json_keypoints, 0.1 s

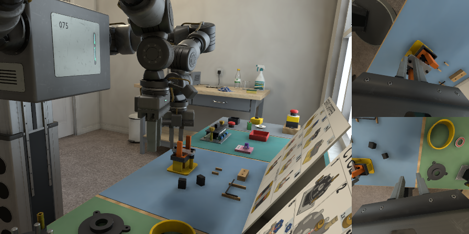R 440 -138 160, 0 0 -100, 11 -99 0, 30. L 422 101 76, 0 0 -100, 97 26 0, 16. Base. Camera 654 -676 361, -28 93 -23, 95 30 4
{"right": {"points": [440.0, -138.3, 280.0, 437.0, -113.5, 160.0, 442.6, -163.2, 160.0]}, "left": {"points": [422.2, 100.6, 196.0, 440.0, 105.4, 76.0, 404.9, 96.0, 75.9]}, "base": [0.0, 0.0, 0.000]}

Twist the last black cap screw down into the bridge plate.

{"right": {"points": [439.7, -138.2, 280.0, 437.0, -113.6, 160.0, 442.6, -163.4, 160.1]}, "left": {"points": [422.4, 100.3, 196.4, 436.0, 112.9, 76.4, 409.3, 88.1, 76.4]}, "base": [0.1, 0.0, 0.000]}
